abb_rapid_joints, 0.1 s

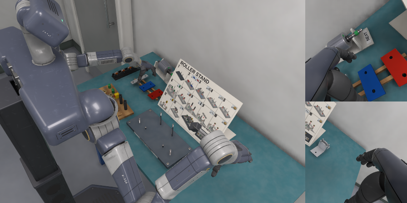R joints 89 61 -37 98 68 -104 -15, 367 -507 364, 0 0 -100, 100 0 0, 96, tips 15 -12 123, 21 106 124, 4 106 125, -13 107 122, -28 104 102. L joints 49 50 -79 74 32 -54 28, 601 255 87, -1 0 -100, -100 -1 1, 96, tips 15 12 123, 23 -106 124, 6 -106 125, -9 -40 67, -21 -39 60. Torso joints 735. Base. Camera -109 -733 1130, 42 56 -71, 79 -61 0
T_ROB_R: MoveAbsJ [89.1,61.2,-37.2,98.1,68.3,-104.1,-14.8], vmax, fine, tool0;
T_ROB_R: g_MoveTo 96.0;
T_ROB_R: Set_thumb [15.0,-12.0,123.1];
T_ROB_R: Set_index [21.1,105.6,124.2];
T_ROB_R: Set_middle [4.0,106.2,125.3];
T_ROB_R: Set_ring [-12.5,106.7,121.6];
T_ROB_R: Set_little [-28.1,104.4,102.2];
T_ROB_L: MoveAbsJ [49.2,49.6,-79.5,73.7,32.0,-54.0,28.3], vmax, fine, tool0;
T_ROB_L: g_MoveTo 96.0;
T_ROB_L: Set_thumb [15.1,12.3,123.0];
T_ROB_L: Set_index [23.2,-105.6,124.3];
T_ROB_L: Set_middle [6.2,-106.2,125.3];
T_ROB_L: Set_ring [-9.5,-40.4,66.5];
T_ROB_L: Set_little [-21.4,-38.7,59.7];
Set_torso [735.0];
Set_base [0.0,0.0,0.0];

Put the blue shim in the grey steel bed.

T_ROB_R: MoveAbsJ [89.4,62.3,-36.4,95.7,68.5,-104.2,-16.7], vmax, fine, tool0;
T_ROB_L: MoveAbsJ [48.8,48.5,-79.6,72.1,31.0,-52.0,28.2], vmax, fine, tool0;
T_ROB_L: Set_thumb [15.0,12.0,123.1];
T_ROB_L: Set_index [23.1,-105.7,124.2];
T_ROB_L: Set_little [-21.0,-38.7,60.1];
Set_base [-0.1,0.2,0.0];
